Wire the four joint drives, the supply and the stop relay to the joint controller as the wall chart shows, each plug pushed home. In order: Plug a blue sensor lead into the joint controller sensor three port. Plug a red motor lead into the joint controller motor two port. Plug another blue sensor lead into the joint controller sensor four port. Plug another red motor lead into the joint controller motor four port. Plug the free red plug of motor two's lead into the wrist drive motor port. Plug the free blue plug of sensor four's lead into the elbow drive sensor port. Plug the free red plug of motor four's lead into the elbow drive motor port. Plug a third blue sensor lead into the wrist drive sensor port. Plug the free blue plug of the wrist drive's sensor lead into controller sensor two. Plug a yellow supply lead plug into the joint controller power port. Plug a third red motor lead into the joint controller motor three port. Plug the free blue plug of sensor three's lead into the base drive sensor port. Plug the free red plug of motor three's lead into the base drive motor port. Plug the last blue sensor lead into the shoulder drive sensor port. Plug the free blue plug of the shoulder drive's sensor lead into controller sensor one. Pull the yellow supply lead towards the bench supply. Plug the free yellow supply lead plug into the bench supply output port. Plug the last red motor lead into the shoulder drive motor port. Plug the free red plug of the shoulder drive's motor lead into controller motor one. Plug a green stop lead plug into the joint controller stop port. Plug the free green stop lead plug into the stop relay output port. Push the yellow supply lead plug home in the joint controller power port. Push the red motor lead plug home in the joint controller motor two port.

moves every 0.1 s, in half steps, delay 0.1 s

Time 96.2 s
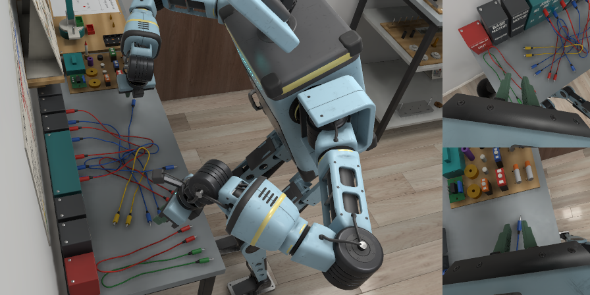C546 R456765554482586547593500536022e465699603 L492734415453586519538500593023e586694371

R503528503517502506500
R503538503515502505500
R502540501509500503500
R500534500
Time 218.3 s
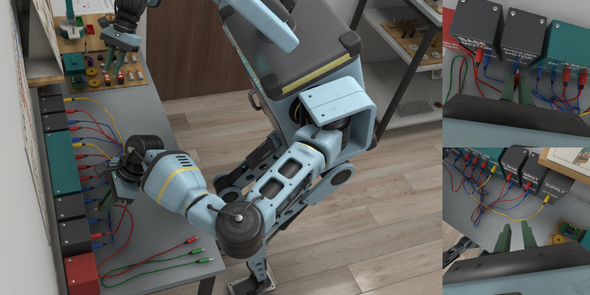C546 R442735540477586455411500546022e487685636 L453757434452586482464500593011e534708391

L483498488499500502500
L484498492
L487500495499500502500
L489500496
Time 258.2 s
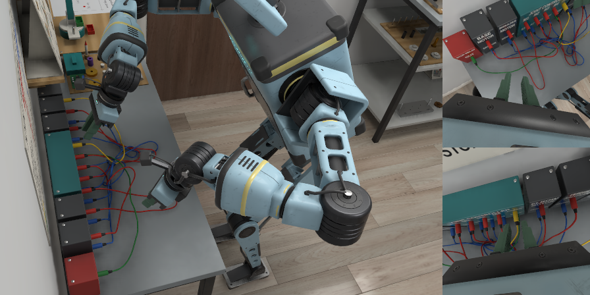C546 R433750487453587483465499594022e454690572 L484735428453587518537500593023e579679386

hold
hold
hold
hold
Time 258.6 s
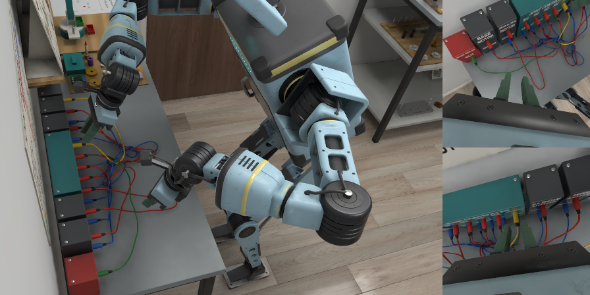C546 R433750487453587483465500594022e454690573 L484735428453587518537500593023e579679386

hold
R494508500e500498500
R488516498500502500500e501502496
R486520497
R487522495
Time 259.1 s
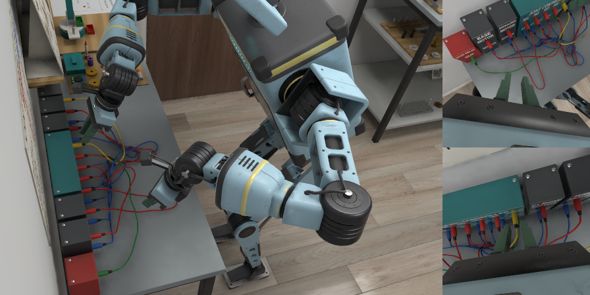C546 R431752486453587483466500594022e454691572 L484735428453586518537500593023e579679386

R487524495
R489520496
R489516496
R492512497
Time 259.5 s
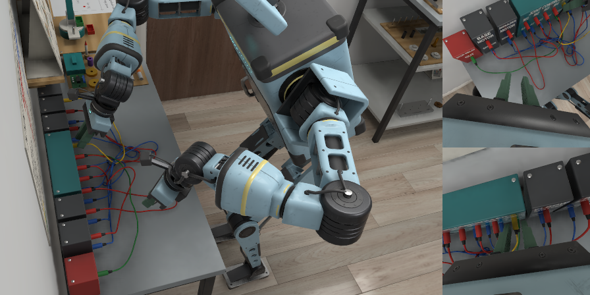C546 R428757485453587483466500594022e455693570 L484735428453587518537500593023e579679386

R496508499
hold
hold
R500498500500500500477
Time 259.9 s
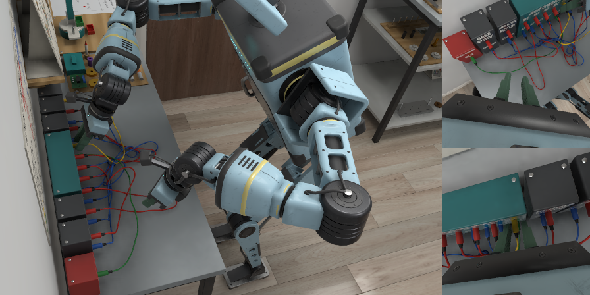C546 R427759485453587483466500594022e455694570 L484735428453587518537500593023e579679386

hold
hold
hold
hold
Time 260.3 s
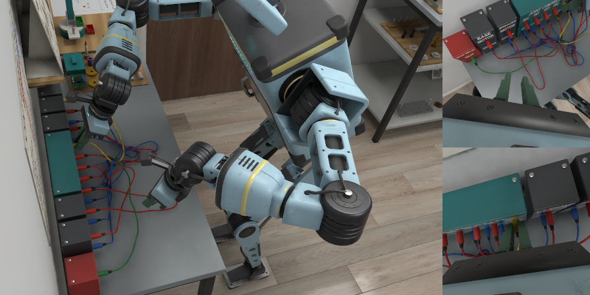C546 R427758485453587483465500594010e455694570 L484735428453587518537500593023e579679386

hold
R494498500499500502500
R490498498
R486498497
R482498496499502504500
hold
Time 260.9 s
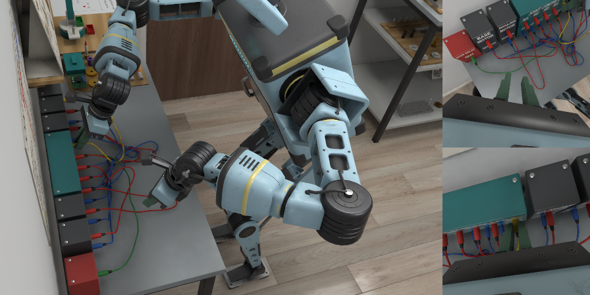C546 R427758485454587483465500594010e455694570 L484735428453586518537500593023e579679386

hold
hold
R493498502499500504500
R502500505499500502500
R505500504
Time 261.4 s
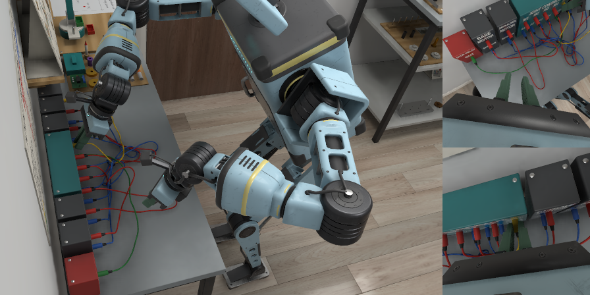C546 R427758485453586482465500594010e455694570 L484735428453587518537500593023e579679386

hold
hold
hold
hold
R503498503500500500513
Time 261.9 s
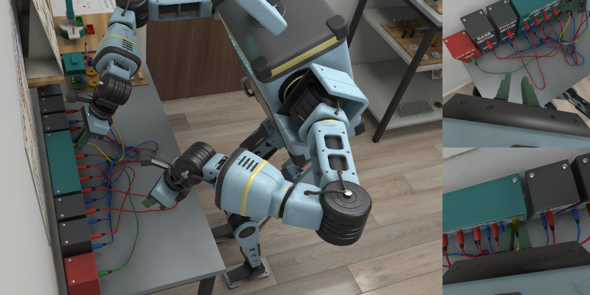C546 R427758485453586482465500594010e455695570 L484735428453587519537500593023e579679386

R501498503
hold
hold
R500502500
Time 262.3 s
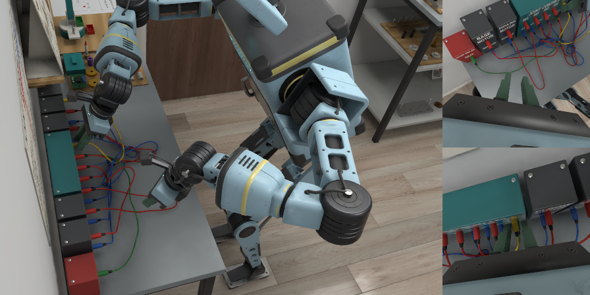C546 R427758485452586482465500594023e455694571 L484735428453587518537500593023e579679386

hold
hold
R500500500
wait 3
R509484503e497482501
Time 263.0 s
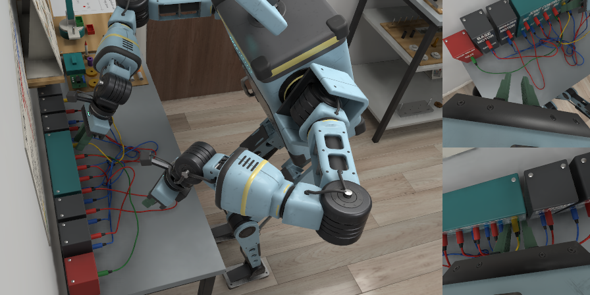C546 R427758485453586482465500594023e455695571 L484735428453587518537500593023e579679386

R522464504
R536448490
R546444468501500498500
R548458432503500499500
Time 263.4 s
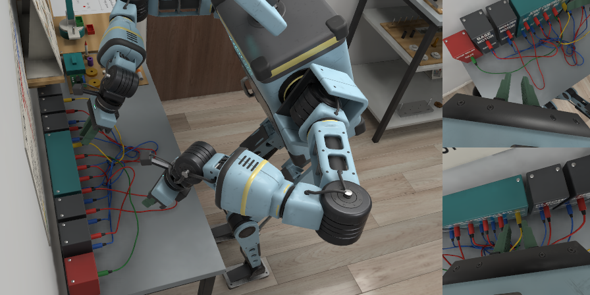C546 R435748483453586482465500594023e455688569 L484735428453587518537500593023e579680386

R548474403e531486403
R543492392
R534504402
R514522437500500500500
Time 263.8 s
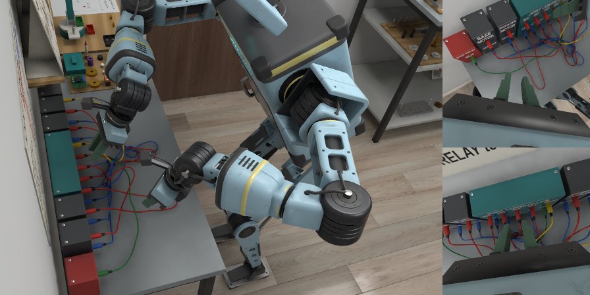C546 R444746461453587483465499594023e463688547 L484735428453587518537500593023e579679386

R496532471
R490524492
hold
hold
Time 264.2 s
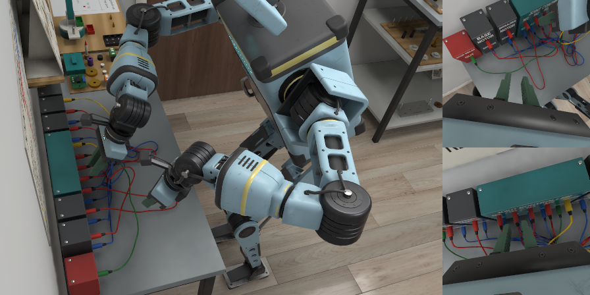C546 R443750457453587483465499594023e466692543 L484735428453587518537500593023e579679386

hold
R500500500
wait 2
R494510498
R489518496
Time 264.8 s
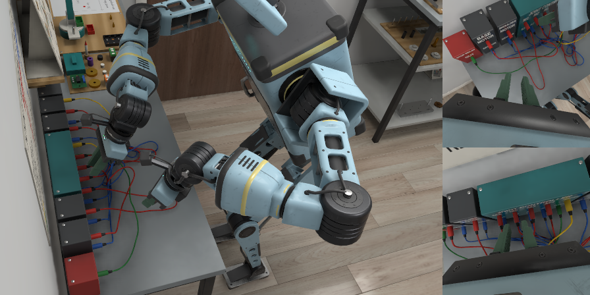C546 R444750457453587483465499594023e466692543 L484735428453587518537500593023e579679386

R487522495
R485524495
R487524495
R489520496e505504493
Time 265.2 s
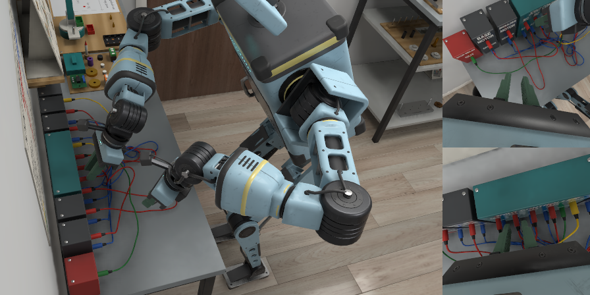C546 R440755456453587483465499594023e467696541 L484735428453587518537500593023e579679386

R489516496
R491510497
R496506499
hold
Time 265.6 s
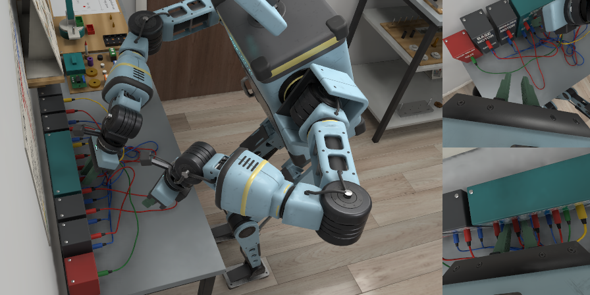C546 R438758455453587483465499594023e468696540 L484735428453587518537500593023e579680386

hold
R500500500500500500477
hold
hold
